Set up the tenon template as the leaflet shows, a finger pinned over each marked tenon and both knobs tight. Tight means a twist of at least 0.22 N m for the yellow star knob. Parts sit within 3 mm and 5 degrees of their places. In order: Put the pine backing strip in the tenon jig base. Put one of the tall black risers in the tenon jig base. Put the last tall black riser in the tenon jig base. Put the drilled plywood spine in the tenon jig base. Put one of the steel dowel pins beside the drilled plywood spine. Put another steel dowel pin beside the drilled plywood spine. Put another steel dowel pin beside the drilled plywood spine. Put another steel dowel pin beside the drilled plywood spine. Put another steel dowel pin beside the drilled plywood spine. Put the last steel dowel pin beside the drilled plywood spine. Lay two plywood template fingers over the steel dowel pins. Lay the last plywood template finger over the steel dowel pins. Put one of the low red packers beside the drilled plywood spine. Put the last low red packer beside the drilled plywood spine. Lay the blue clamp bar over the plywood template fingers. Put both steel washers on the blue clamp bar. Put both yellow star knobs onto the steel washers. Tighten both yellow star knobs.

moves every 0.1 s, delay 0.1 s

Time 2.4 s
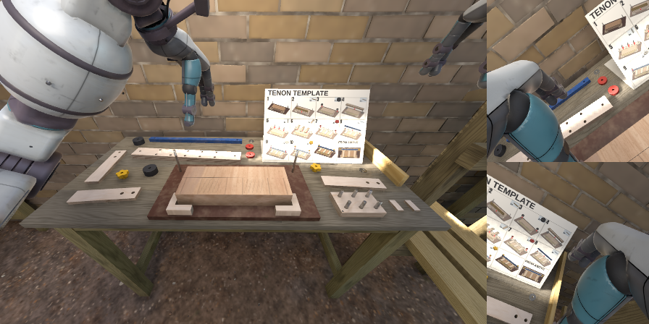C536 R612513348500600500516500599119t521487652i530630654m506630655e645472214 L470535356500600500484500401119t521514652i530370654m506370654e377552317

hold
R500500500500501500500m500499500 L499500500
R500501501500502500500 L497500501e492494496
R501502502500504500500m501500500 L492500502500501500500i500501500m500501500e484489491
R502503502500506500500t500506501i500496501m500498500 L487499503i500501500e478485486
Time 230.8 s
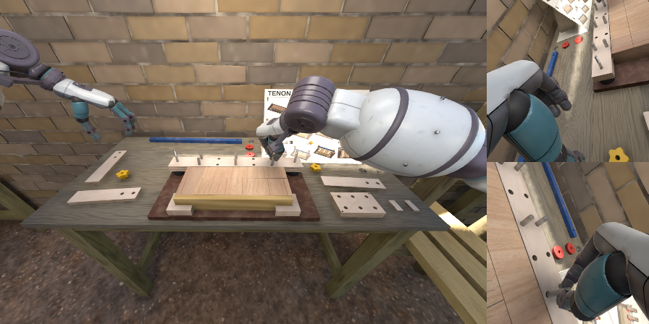C536 R524577365528593523444497583000t524546652i524570655m509556579e629547287 L387562376500600501410500457068t521486653i529398655m506398655e333543267

hold
R500500499
hold
hold
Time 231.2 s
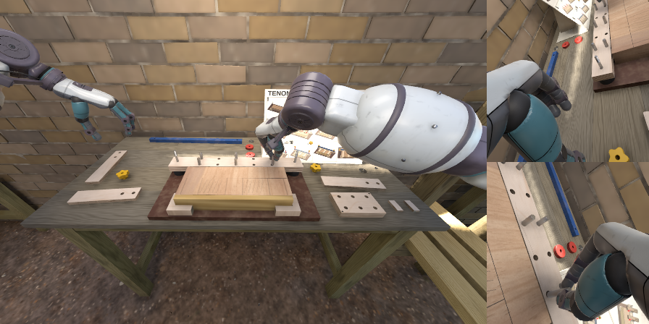C536 R524577364528594522444497583000t524546652i524570655m509556579e628546287 L387562376500600501410500457068t521486653i529398655m506398655e333543267

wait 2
R499501501t499514495
R499501502
R499501501
hold
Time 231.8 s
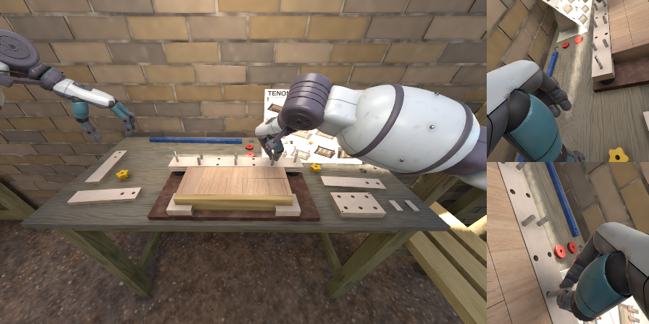C536 R524577365528594522444497583000t523546652i524570655m509556579e628547288 L387562376500600501410500457068t521486653i529398655m506398655e333543267

R500501500
R500501500
R500502500
R500503500
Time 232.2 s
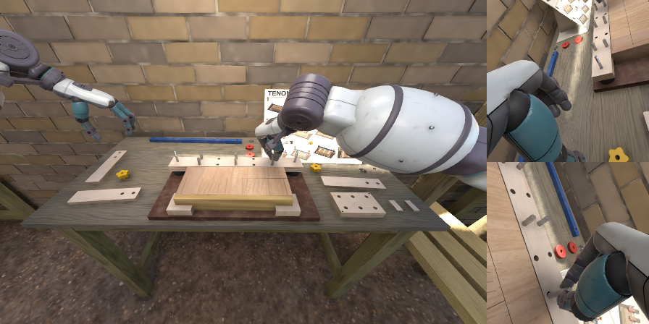C536 R524577365528593522444497583000t523546652i524570655m509556579e628547288 L387562376500600501410500457068t521486653i529398655m506398655e333543267

R500504500
R500505500
R501506500
R501500500
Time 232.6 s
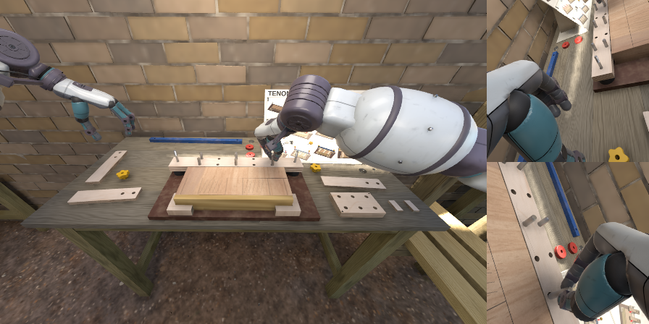C536 R524578365528593522444497583000t522546652i524570655m509556579e628547288 L387562376500600501410500457068t521486653i529398655m506398655e333543267

hold
hold
hold
hold
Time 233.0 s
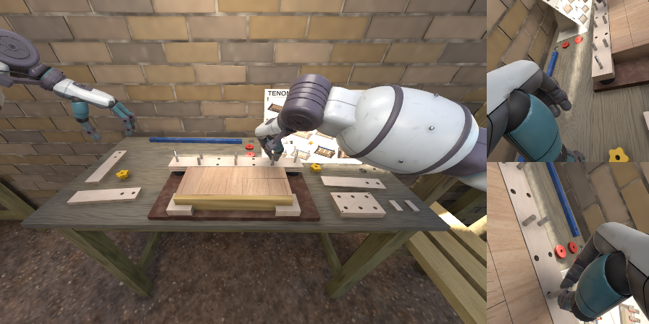C536 R524577365528594522444497583000t522546652i524570655m509556579e628547288 L387562376500600501410500457068t521486653i529398655m506398655e333543267

hold
hold
hold
R500501501
hold
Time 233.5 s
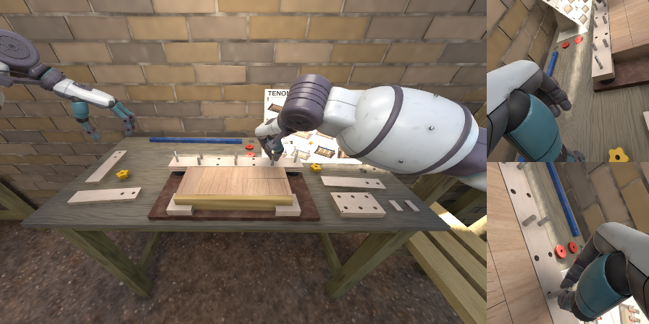C536 R524577365528594522444497583000t522546652i524570655m509556579e628547288 L387562376500600501410500457068t521486653i529398655m506398655e333543267

R499501501
R499501501t500514496i503482493
R499501502
hold
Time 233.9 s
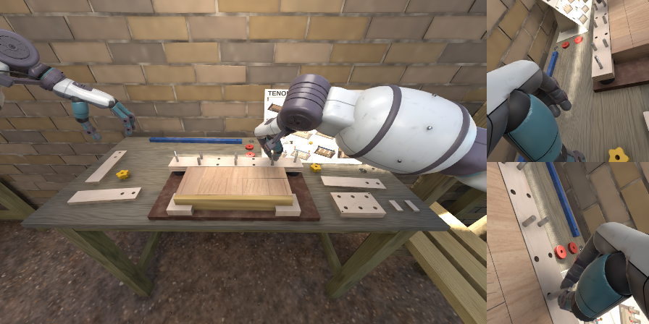C536 R523578365528594522444497583000t521546652i524570655m509556579e628547288 L387562376500600501410500457068t521486653i529398655m506398655e333543267

hold
hold
Rt504516495i503484494
R500500500
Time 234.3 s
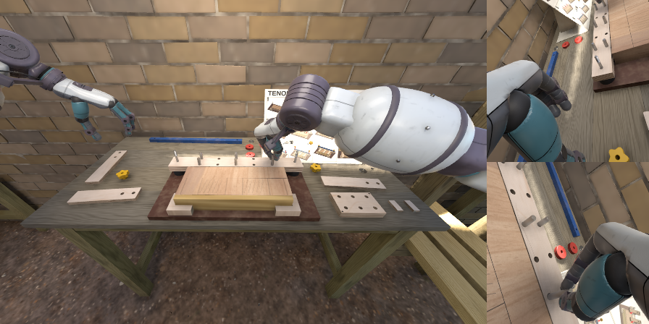C536 R523578365528594522444497583000t519545653i525568654m509556579e628547288 L387562376500600501410500457068t521486653i529398655m506398655e333543267

hold
R500501500
hold
R500502500
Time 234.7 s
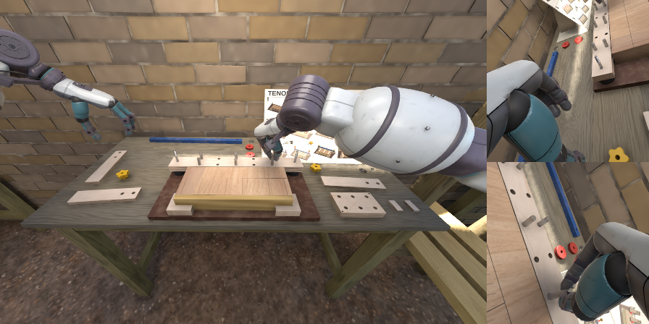C536 R523578365528594522444497583000t519545653i525568654m509556579e628547288 L387562376500600501410500457068t521486653i529398655m506398655e333543267

hold
Rt505516494i502485494
hold
hold
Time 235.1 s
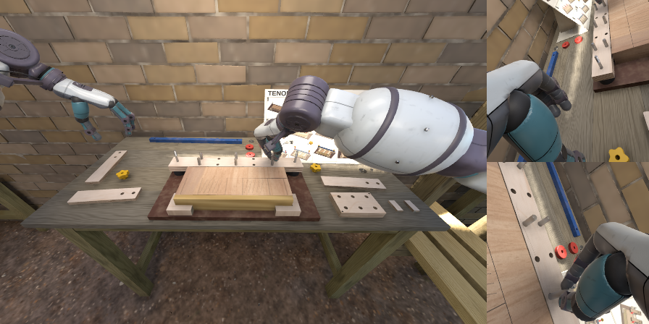C536 R523578365528594522444497583000t520545653i525568654m509556579e628548288 L387562376500600501410500457068t521486653i529398655m506398655e333543267

hold
hold
R501501499
R501502499
R501503499t505517495
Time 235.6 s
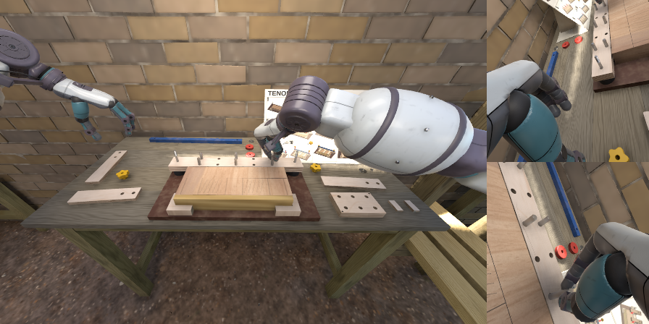C536 R523579365528594522444497583000t520544652i525568654m509556579e628548288 L387562376500600501410500457068t521486653i529398655m506398655e333543267

R500503499
R500504499
R500504500
R501504500
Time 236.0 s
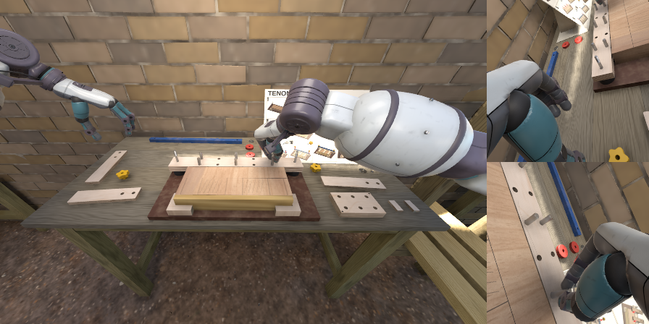C536 R523580365528593522444497583000t520544653i525568654m509556579e628549288 L387562376500600501410500457068t521486653i529398655m506398655e333543267

R501504500
R500504500
R500504500t505517495
R500503500
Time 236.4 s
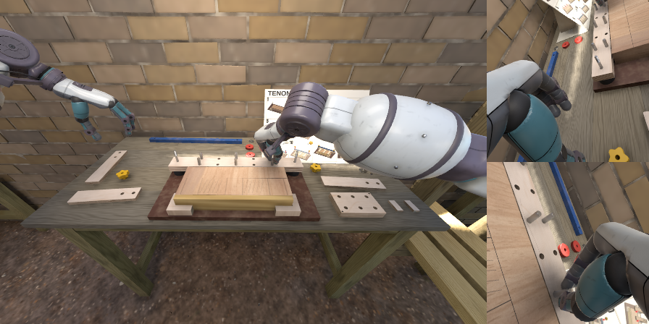C536 R524581365528594522444497583000t520544653i525568654m509556579e628550288 L387562376500600501410500457068t521486653i529398655m506398655e333543267

R500503500
hold
R500504500
R500500501t506517494i502486495
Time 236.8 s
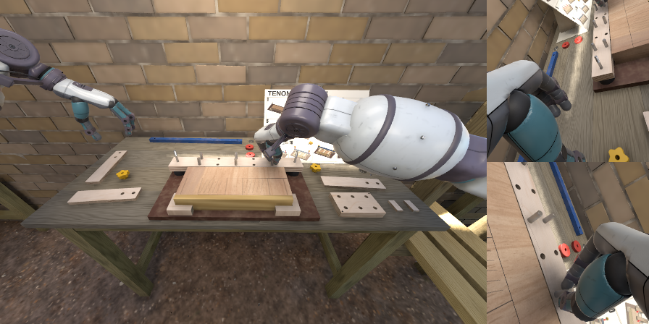C536 R523582365528593522444497583000t520544653i525568654m509556579e628550288 L387562376500600501410500457068t521486653i529398655m506398655e333543267

hold
hold
R500501500
hold
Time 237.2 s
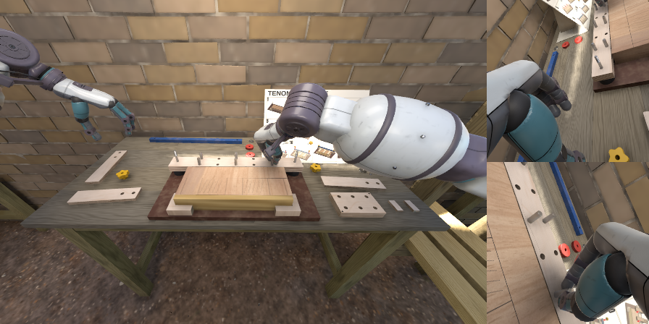C536 R523581365528594522444497583000t521545653i525569654m509556579e628550288 L387562376500600501410500457068t521486653i529398655m506398655e333543267

hold
Rt504511497i502490497
Rt501503499i500498499
R500500500t500499500i500501500
hold
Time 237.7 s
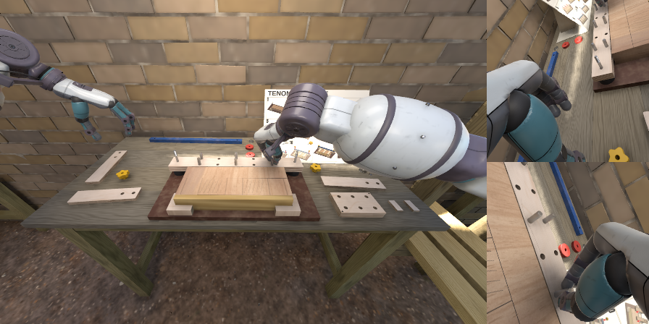C536 R523581365528594522444497583000t521543653i524570655m509556579e628550288 L387562376500600501410500457068t521486653i529398655m506398655e333543267

Rt501499500i500501500
Ri500501500
Rt500497500i499504500
Rt500492500i498509500m500498504
Rt500493500i499508500m500499504
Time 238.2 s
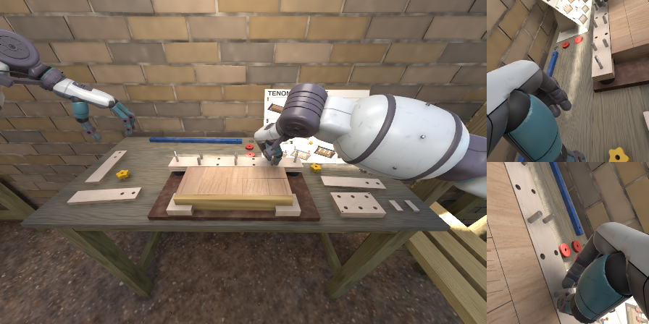C536 R523581365528594522444497583005t521539653i524574655m509556580e628550288 L387562376500600501410500457068t521486653i529398655m506398655e333543267

Rt500497500m500499509
Rm500500505
hold
Rm500500503
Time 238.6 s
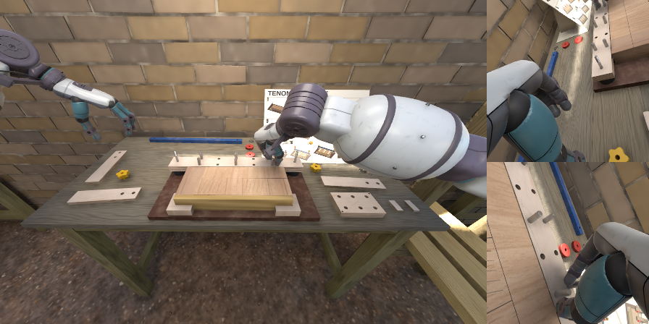C536 R523581365528594522444497583010t521536653i523580655m509554587e628550288 L387562376500600501410500457068t521486653i529398655m506398655e333543267

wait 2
Rm500500503
hold
Rm500500503
hold
R500499500
R500497500 L499500501
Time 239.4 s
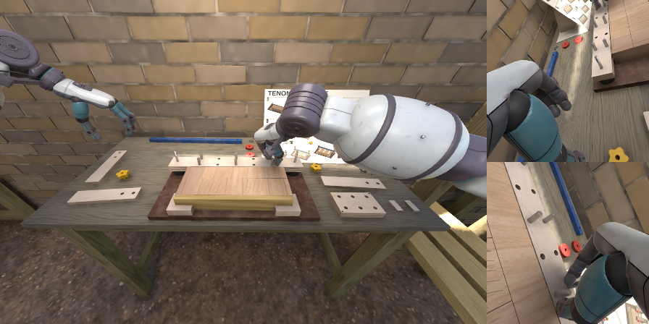C536 R523581365528594522444497583010t521536653i523580655m509554593e628550288 L387562376500600501410500457068t521486653i529398655m506398655e333543267

R500492500 L497501502500501500500
R500486500 L494502504500502500500
R502480498 L492504506500503500500
R508477492498502501500 L490505508500504500500
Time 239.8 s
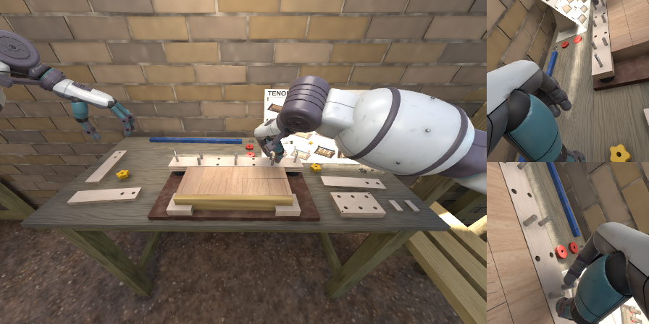C536 R524576365528594522444497583010t521536653i523580655m509554593e628547288 L385563378500600501409500459068t521486653i529398655m506398655e333544268

R517477486497503502500 L488506509500505500500
R528482483496505503500e521489480 L487506509500506500500
R537488482495507504500e526492474 L486507510500506500500
R542494484495509505500e528497469 L486508510500505501500
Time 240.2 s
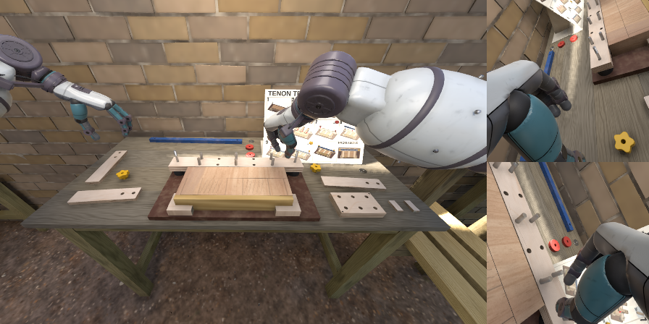C536 R534568358525596515450499587010t521536653i523580655m509554593e635543281 L380565382501600501406501466068t521486653i529398655m506398655e336545273

R543498486495511506500e527501467 L486510510499505501500
R543499490496513507500e526501466 L486509511499505500500
R543501492497513507500 L487511511500505500500
R545500495498513506500 L486511511500505501500
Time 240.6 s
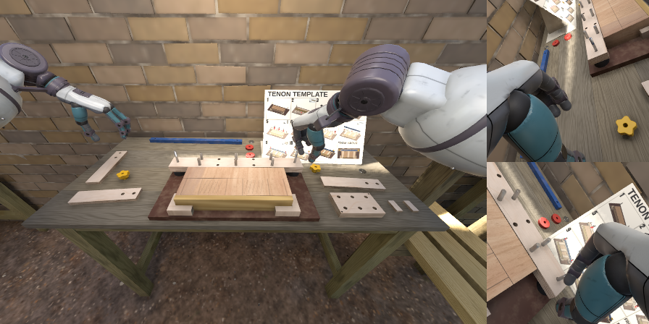C536 R551568353518598507465500594010t521536653i523580655m509554593e646544267 L374570386501600500404501473068t521486653i529398655m506398655e339547278

R547500498498512506500 L487511510500505501500
R546503501498512505500 L487511510500505501500
R545506503499513505500e516500470 L487511509500505501500
R544507505499513504500 L488512510500505500500
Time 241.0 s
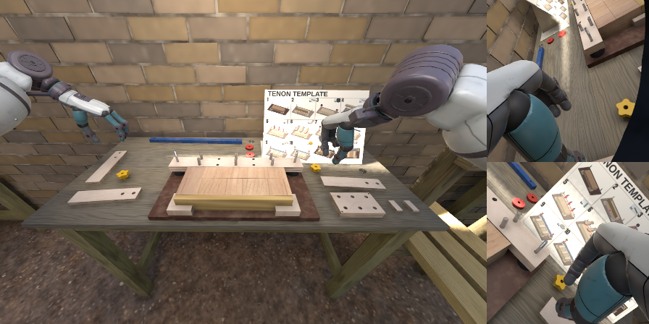C536 R570569352510599502482500598010t521536653i523580655m509554593e654545253 L368574390500600500402500481068t521486653i529398655m506398655e342549283

R544508505500512504500 L488513510500504500500
R544509505500511504500 L488513510500504501500
R545511505500511504500 L488514509500504501500
R544513505500511504500e509500476 L489514509500504501500
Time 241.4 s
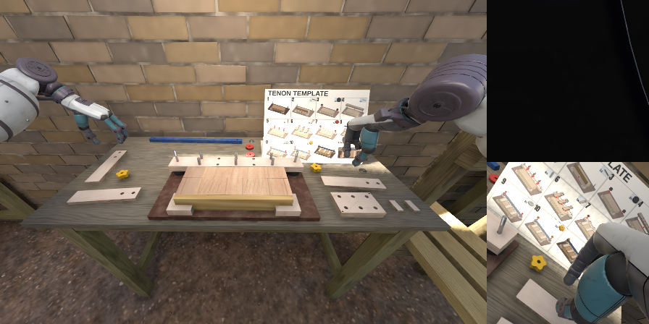C536 R588573354504600501499499600010t521536653i523580655m509554593e659546242 L363579394501600500401501487068t521486653i529398655m506398655e346550288

R542515505500509503500e508500477 L489515508500503501500e508499511
R538515504500507502500e507501479 L491514508500503501500
R534516502500505501500 L492512507
R528519500 L493512506500502500500
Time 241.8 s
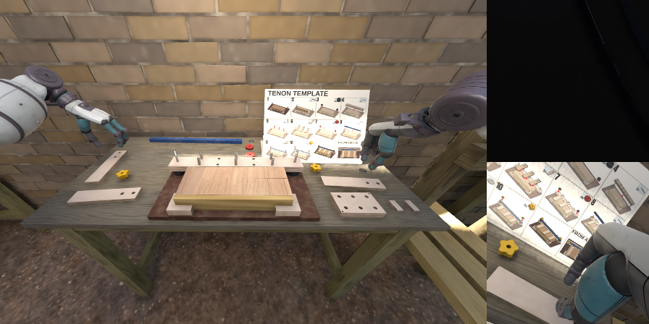C536 R604579355500600500510500600010t521536653i523580655m509554593e661546233 L359585397500600500400500491068t521486653i529398655m506398655e349550293

R521519501 L494510505500502500500
R514518500 L495509504
R509515500 L496507503500501501500
R505510500 L498504502
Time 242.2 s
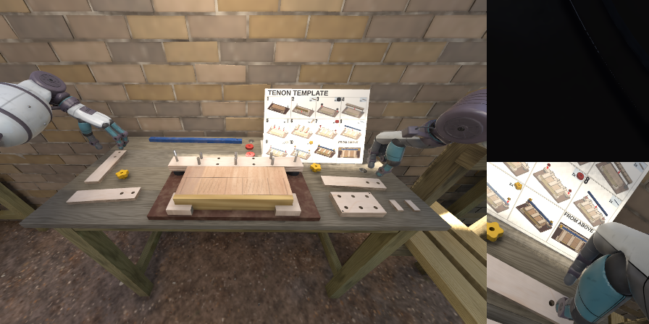C536 R611586355500600500510500599010t521536653i523580655m509554593e662548229 L357588399501600500400501493068t521486653i529398655m506398655e352551296

R503506500 L499503501
R502503500
hold
hold
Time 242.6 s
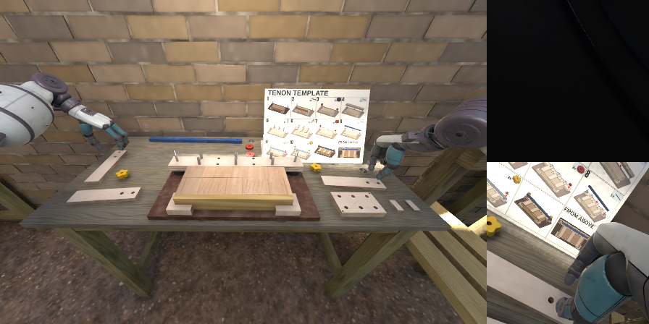C536 R612588356501600500510500599010t521536653i523580655m509554593e663548228 L357589399500600500400500493068t521486653i529398655m506398655e352551296

hold
Rt500497501i500504501m500500502
Rt500485503i500516503m499503518
Rt500469502i502533502m497524546
Rt501463500i504542498m497552556
Rt501465496i506532496m498563540
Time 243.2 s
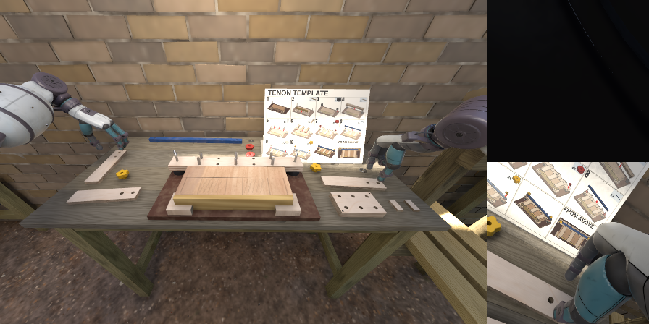C536 R612588356501600500510500599049t521515656i524604658m507564627e663548228 L357589399500600500400500493068t521486653i529398655m506398655e352551296

Rt501477496i505518496m500547515
Rm500525501
Rm500515500
hold
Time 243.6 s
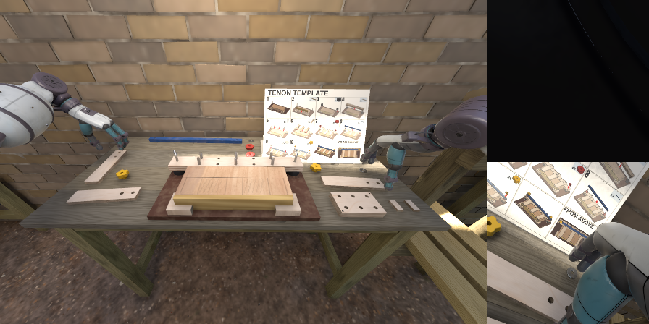C536 R612588356501600500510500599119t522486652i530630653m506623654e663548228 L357589399500600500400500493068t521486653i529398655m506398655e352551296

hold
Rt500504501i500493501m500492500
R500502500t500507502i500489502m500488500 L500501500
R500503500t500510501i500487501m500489500 L500503500
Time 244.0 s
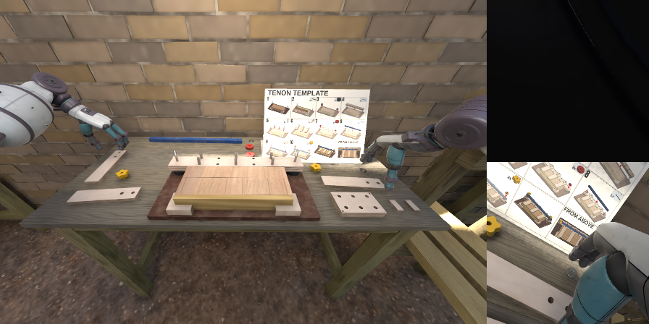C536 R612588356501600500510500599117t522488652i530625654m506626655e663548228 L357589399500600500400500493068t521486653i529398655m506398655e352551296

R500505500t499511501i500489500m500491500 L500505500
R500505500t499511500i500490500m500491500 L500505500
R500506500t499510500i500490500m500489500 L500505500
R500505501t500510500i500490500m500489500 L500505500
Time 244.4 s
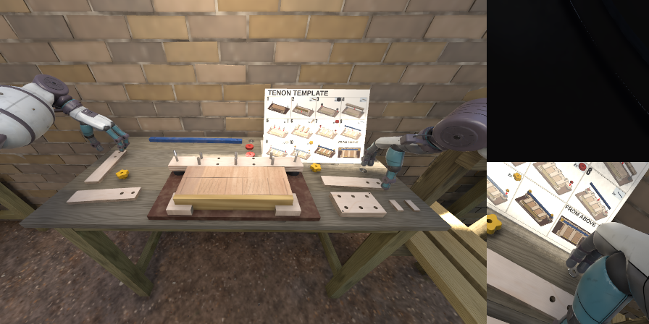C536 R612590355501600500510500599090t521501654i530611655m506613655e663549228 L357591399500600500400500493068t521486653i529398655m506398655e352552296

R501506501t500510500i500496500m500495500 L500505500
R500506500t500509500i500497500m500495500 L500505500
R500507499t500501500i500498500m500498500 L500505500
R500506499i500499500m500499500 L500505500
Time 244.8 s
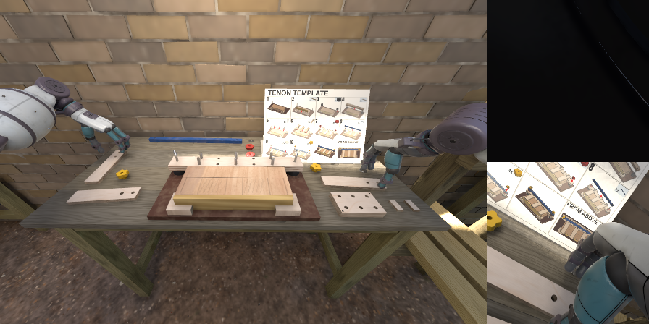C536 R612592356501600500510500599071t521513654i530604655m506604655e663550228 L357593399500600500400500493068t521486653i529398655m506398655e352553295

R500506500t500500499i500498500m500498500 L500505500
R500506500t500502500m500499500 L500506500
R500506500t501513499i500491499m500495499 L499506500
R500506500t500502500i500499500m500499500 L499505501
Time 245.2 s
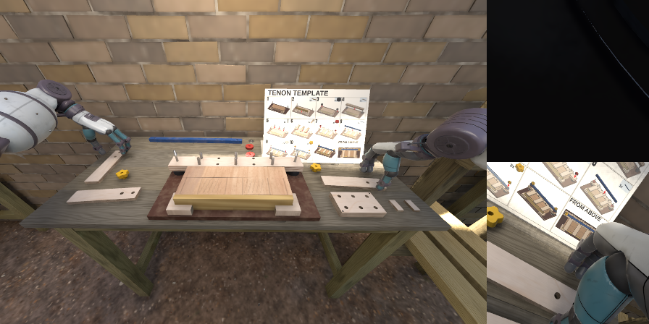C536 R612595355501600500510500599068t521513653i530601655m506602655e663551227 L357595399500600500400500493068t521486653i529398655m506398655e352554295

R500506500 L500504501
R500506501 L501505500
R501506501t500498500 L501505500
R500506500 L500505500
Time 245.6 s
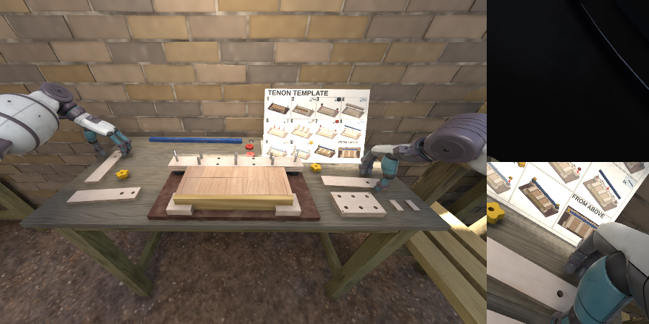C536 R612597356501600500510500599065t521515653i530600655m506601655e662551227 L357597399500600500400500493068t521486653i529398655m506398655e352555295

R500505499 L500505500e500498499
R500504499
L500501499
L500502499
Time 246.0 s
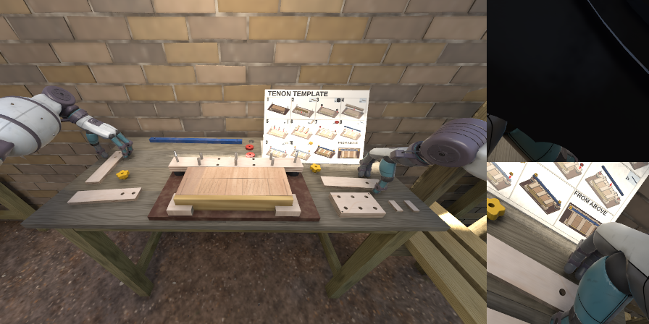C536 R612600356501600500510500599066t521515653i530601655m506601655e662552227 L357600400500600500400500493068t521486653i529398655m506398655e352555295

hold
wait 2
R500500500
hold
R500501500 L500501500
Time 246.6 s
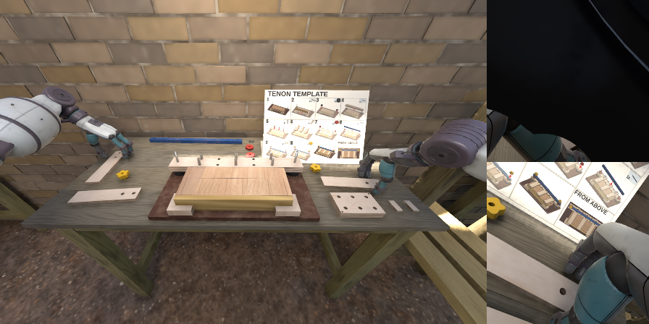C536 R612600356501600500510500599066t521515653i530601655m506601655e662552227 L357600399500600500400500493068t521486653i529398655m506398655e352555295

hold
R500501500 L500501500
R500501500 L500501500
hold
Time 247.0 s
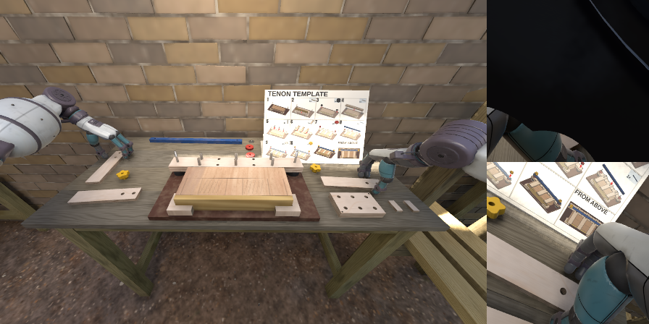C536 R612600356501600500510500599066t521515653i530601655m506601655e662552227 L357601399500600500400500493068t521486653i529398655m506398655e352555295

R500501500
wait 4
R500501500 L500501500
R500502500 L500502500
hold
